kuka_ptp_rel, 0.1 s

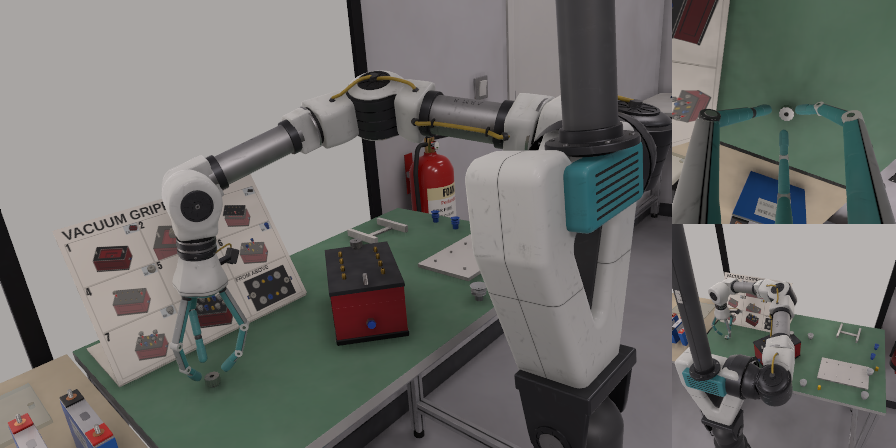R joints 107 -10 -109 68 -73 70 83, 503 259 37, 9 9 -99, -98 16 -7, 42, tips 0 -28 198, 23 13 198, -24 13 198. Torso joints 305. Base. Camera -241 547 517, 74 -59 -33, -66 -74 -13

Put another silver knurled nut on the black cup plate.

PTP_REL {A1 -0.70, A2 -1.10, A3 -0.33, A4 -2.25, A5 0.68, A6 1.49, A7 -1.23}
GRIP(23.9)
SET_thumb({thumb_x 0.0, thumb_y 9.7, thumb_z -3.5})
SET_index({index_x -12.9, index_y -8.5, index_z -4.6})
SET_middle({middle_x 12.8, middle_y -7.4, middle_z -4.3})
